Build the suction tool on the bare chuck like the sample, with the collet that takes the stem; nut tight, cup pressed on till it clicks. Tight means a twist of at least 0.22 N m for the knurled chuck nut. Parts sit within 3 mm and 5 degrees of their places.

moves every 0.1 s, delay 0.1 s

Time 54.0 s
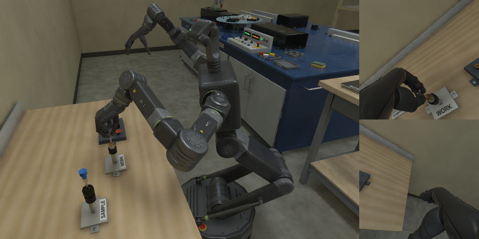C530 R443588583501600500400501506096t515488623i521606624m504606625r487607622l472604602e500582640 L432623440500600500596500528002t515462625i524445626m506445625r490457557l478459551e502605390

L501489501t500503500i500497500m500497500
L501482503500499500500t500506500i500493500m500494500r500501501l500501501
L499481516500496500500t500510500i500489500m500489500r500502503l500501504
L495487533500493500500t500514500i499486500m500485500r500501503l500501503e470481519
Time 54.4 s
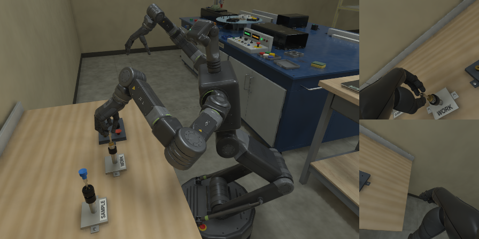C530 R443588582501600500400501506096t515488623i521606624m504606625r487607622l472604602e500582640 L432621440500600500595500530008t515465625i524442626m506442625r490457557l478459551e501603391

L491501546500490500500t500515500i499486500m501486500r500501506l501501506
L490514552499488500500m501491500r500501505l501501504
L490521555500488500500r500501505l501501504e459482536
L490521555500488501500r500500502e464471542
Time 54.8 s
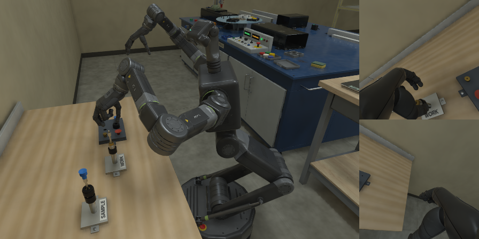C530 R443588583501600500400501507096t515488623i521606624m504606625r487607622l472604602e500582640 L429620457500600500591500542043t515482625i523424626m506424625r490459563l478461558e486597401

L491521554500487501500r500500502e468467546
L491521553500488500500r500500501e471467551
L491523552500488500500e474470556
L490522550501488500500e474482558
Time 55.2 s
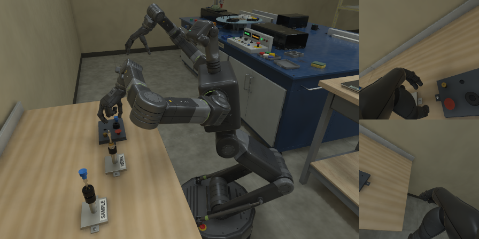C530 R443588583501600500400501506096t515488623i521606624m504606625r487607622l472604602e500582640 L425629479500600500582500557046t515484625i523423626m507423625r490460566l479461560e472585420

L491525548501489500500e473498556
L492525542501491501500e476509548
L495522528500494501500e484510532
L498517515500496500500
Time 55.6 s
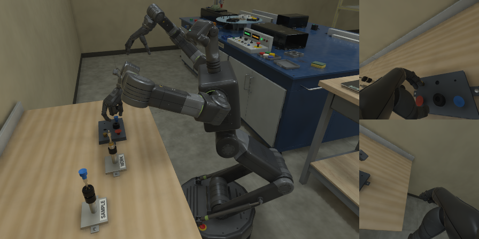C530 R443588583501600500400501506096t515488623i521606624m504606625r487607622l472604602e500582640 L422638497500600500573500568046t515484625i523423626m507423625r490460566l479461560e462581442

L500509504
L501505500
hold
hold
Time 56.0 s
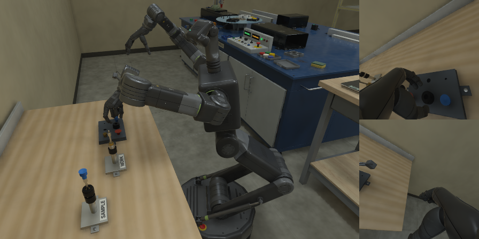C530 R443588583501600500400501506096t515488623i521606624m504606625r487607622l472604602e500582640 L420645503500600500569500572046t515484625i523423626m507423625r490460566l479461560e460584447

hold
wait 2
L501499498
hold
L501499498
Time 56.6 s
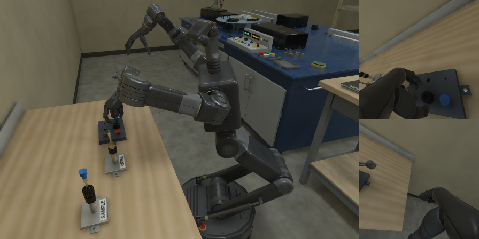C530 R443588583501600500400501506096t515488623i521606624m504606625r487607622l472604602e500582640 L420645503500600500569500572046t515484625i523423626m507423625r490460566l479461560e459584447

hold
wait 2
L501507499
L501516499501500501500t500497500i500503500m500503500
L501519499i500502500m500501500
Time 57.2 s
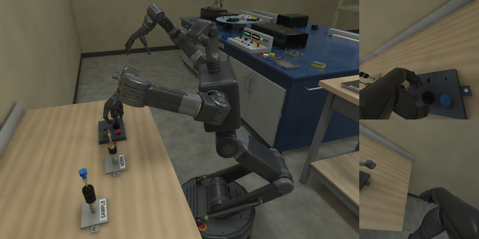C530 R443588583501600500400501506096t515488623i521606624m504606625r487607622l472604602e500582640 L420645503500600500569500572046t515484625i523423626m507423625r490460566l479461560e459585446

L501516499t500492499i500504499m500503499r500500498l500499498
L501510499t500496500i500505500m500504500r499500500l500499500
L501504499t500496500i500505500m500504500r500500501
L501500499500499500500t500497500i500504500m500504500r500500501l500500501
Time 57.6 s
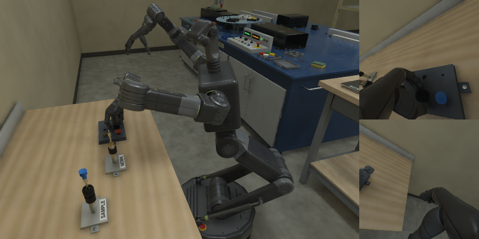C530 R443588583501600500400501506096t515488623i521606624m504606625r487607622l472604602e500582640 L420653503499600501569500572036t515478624i523427625m506427625r490460565l479461559e458588446

Lt500496500i500505500m500504500
Lt500496500i500505500m500504500
Lt500501500i501500500m500504501
Lt500496499i500502499m500501500
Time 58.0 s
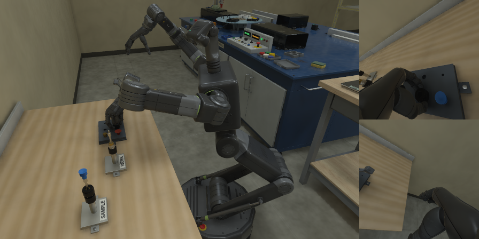C530 R443588583501600500400501506096t515488623i521606624m504606625r487607622l472604602e500582640 L420653503500600501569500573029t515476625i524432626m506431625r490460566l478461560e458589447

Lt501491498i499504499m500502499r500500498l501500498
Lt501488497i499506499m500503498r500500497
L501495499t500491498i499505499r500500497l501500497
L501487499t500490498i499506499m500504499r500500497
L501473498r500500497l500500498e506484501
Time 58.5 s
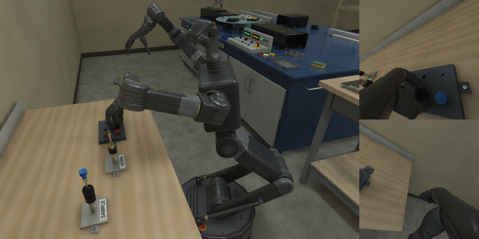C530 R443588583501600500400501506096t515488623i521606624m504606625r487607622l472604602e500582640 L421653503500600501569500573028t515475624i524432626m507431625r490460563l479461557e458588447

L501458497t501490498r500500497l500500498e512471500
L502448494m499505498r500500497l500500498e517464498
L502444490t502488497i499507498m499506498r500499497l500499498e521462497
L503444484t502487497l500499498e524464492
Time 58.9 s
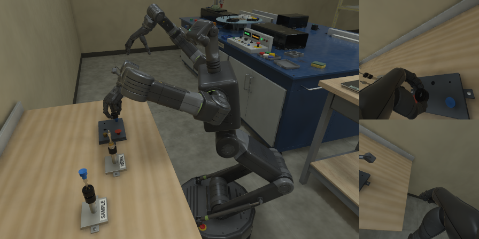C530 R443588583501600500400501506096t515488623i521606624m504606625r487607622l472604602e500582640 L421635501499600501569500573027t515475624i523432626m506432625r490460559l479460554e462578446

L504448477r500499498l500499498e528467485
L506455467r500499498l500499498e529473478
L509464458e528484469
L511474450e526496460
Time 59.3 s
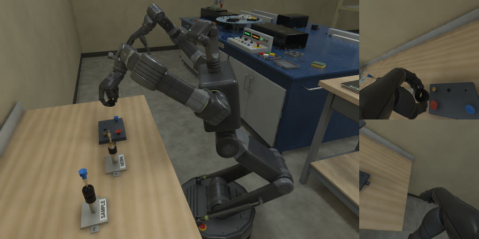C530 R443588583501600500400501506096t515488623i521606624m504606625r487607622l472604602e500582640 L422615491499600501569500573027t515475624i523433625m506432625r490459557l478459552e473565440

L512485445r499498499e525505455
L511493443e525511454
L512497443e527515454
L512498444e527518458
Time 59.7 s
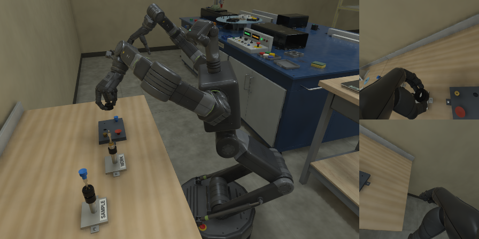C530 R443588583501600500400501506096t515488623i521606624m504606625r487607622l472604602e500582640 L426610472499600501569500573027t515475624i523433625m506432625r490457556l478458551e484565422

L512498445499501500500e529520461
L511501448e525525464
L510506455
L508510467
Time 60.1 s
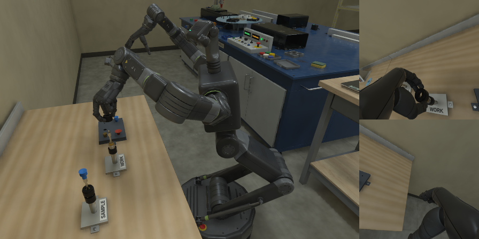C530 R443588583501600500400501506096t515488623i521606624m504606625r487607622l472604602e500583640 L430611447499600501570500572027t515474624i523433625m506432625r490457556l478458551e495574405

L505513482
L502511494
L502507499
L502503500
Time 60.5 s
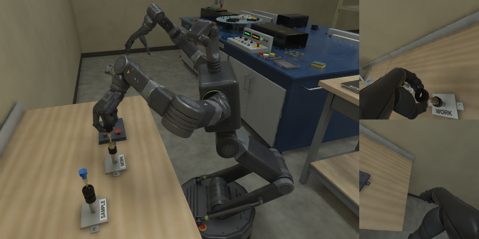C530 R443588583501600500400501506096t515488623i521606624m504606625r487607622l472604602e500582640 L432616439500600500570500572027t515474624i523433625m506432625r490457556l478458551e500581398

hold
hold
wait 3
L501498501
L501498502
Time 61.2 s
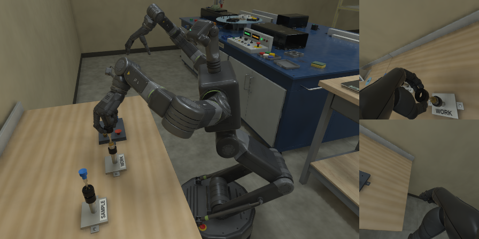C530 R443588583501600500400501506096t515488623i521606624m504606625r487607622l472604602e500582640 L432616439500600500570500572027t515474624i523433625m506432625r490457556l478458551e500582398

hold
L501499501
hold
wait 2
L501503500
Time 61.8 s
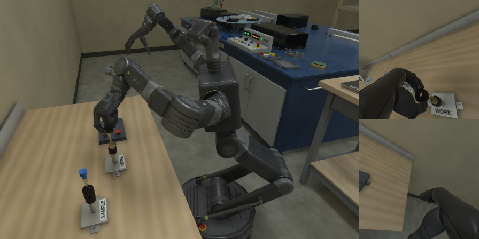C530 R443588583501600500400501506096t515488623i521606624m504606625r487607622l472604602e500582640 L432616440500600500570500572027t515474624i523433625m506432625r490457556l478458551e500582398

L501508501
L501512501
L501513500
L501515500
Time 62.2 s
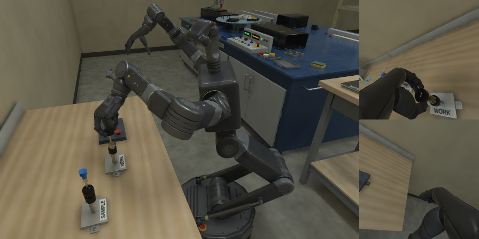C530 R443588583501600500400501506096t515488623i521606624m504606625r487607622l472604602e500582640 L432620440500600500570500572027t515474624i523433625m506432625r490457556l478458551e499583398

L501516500
L502518500
L501518500
L501513501
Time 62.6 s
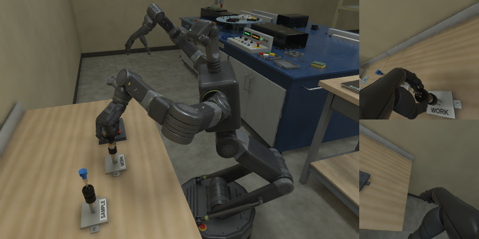C530 R443588583501600500400501506096t515488623i521606624m504606625r487607622l472604602e500582640 L432628440500600500569500572027t515474624i523433625m506432625r490457556l478458551e499586396

L501506501
Lt500488497
L501499500
hold
